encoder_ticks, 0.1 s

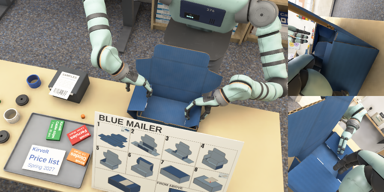R joints 137 59 -128 85 -25 63 78, 581 -126 891, -1 6 -100, -9 99 6, 63, tips 13 0 105, 18 74 105, 3 77 105. L joints 52 40 -17 114 87 -87 -17, 572 103 815, 49 -7 -87, -8 99 -12, 31, tips 13 -24 103, 15 -68 105, 2 -66 104. Torso joints 104. Base. Camera 1100 69 1717, -52 -17 -84, -34 94 2
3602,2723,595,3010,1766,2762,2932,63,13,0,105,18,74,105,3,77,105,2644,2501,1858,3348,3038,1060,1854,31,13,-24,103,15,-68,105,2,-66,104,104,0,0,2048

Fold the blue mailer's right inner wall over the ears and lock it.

3591,2714,594,3015,1765,2740,2937,55,13,3,105,18,69,105,3,72,105,2647,2500,1846,3336,3028,1050,1859,16,18,-55,89,16,-39,98,3,-50,101,103,0,0,2048
